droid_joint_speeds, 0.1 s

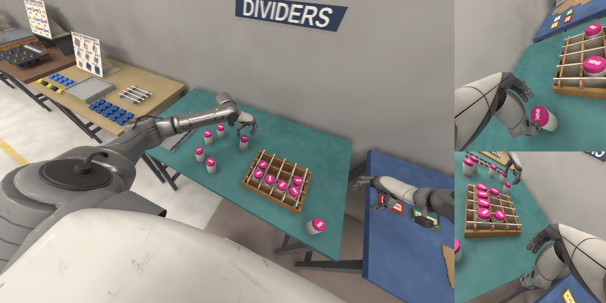R joints 78 88 -125 112 -20 0 102, 517 -362 172, 0 0 -100, 77 63 0, 55, tips 13 15 134, 26 86 136, 7 87 135, -11 43 71. L joints 41 43 -48 94 61 -55 -4, 684 171 124, 0 -1 -100, -63 78 0, 56, tips 13 -14 134, 26 -87 135, 6 -87 136, -11 -44 71. Torso joints 904. Base. Camera 124 29 734, 54 24 -81, 41 -91 0

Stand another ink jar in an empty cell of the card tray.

[0.00, 0.00, 0.00, 0.00, 0.00, 0.00, 0.00, 0.47, 0.000, 0.000, 0.000, 0.000, 0.000, 0.000, 0.000, 0.000, 0.000, 0.000, 0.000, 0.000, 0.00, 0.00, 0.00, 0.00, 0.00, 0.00, 0.00, 0.46, 0.000, 0.000, 0.000, 0.000, 0.000, 0.000, 0.000, 0.000, 0.000, 0.000, 0.000, 0.000, 0.000, 0.000, 0.000, 0.00]
